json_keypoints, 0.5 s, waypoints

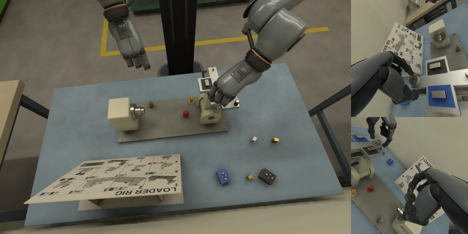R 497 -170 320, 0 0 -100, 97 26 0, 9, tips 17 28 107, 25 63 109, 6 45 64, -14 43 56. L 623 70 275, 2 -4 -100, -46 89 -5, 22, tips 17 -20 124, 26 -73 125, 6 -44 75, -13 -40 67. Base. Camera 881 -75 752, -40 -1 -92, 10 99 -5
{"right": {"points": [496.5, -170.4, 440.5, 482.6, -174.3, 320.4, 511.0, -166.7, 320.5], "thumb": [17.3, 28.0, 107.5], "index": [25.4, 62.7, 108.8], "middle": [5.6, 45.1, 63.9], "ring": [-13.6, 43.2, 56.0]}, "left": {"points": [620.1, 74.6, 395.2, 613.3, 88.7, 274.3, 632.7, 51.3, 276.3], "thumb": [16.9, -20.0, 123.6], "index": [25.9, -73.1, 125.2], "middle": [5.6, -44.0, 74.8], "ring": [-13.1, -40.3, 67.1]}, "base": [0.0, 0.0, 0.000]}

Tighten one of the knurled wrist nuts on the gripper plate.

{"right": {"points": [495.5, -169.9, 440.3, 486.4, -173.2, 320.2, 505.7, -168.2, 320.3], "thumb": [18.2, 32.4, 106.0], "index": [25.4, 57.2, 106.3], "ring": [-13.4, 42.8, 56.4]}, "left": {"points": [615.8, 72.5, 398.2, 609.1, 86.5, 277.4, 628.4, 49.3, 279.3], "thumb": [17.0, -20.1, 123.6], "index": [25.9, -72.6, 124.5], "middle": [5.6, -43.6, 74.3], "ring": [-13.2, -40.3, 67.2]}}
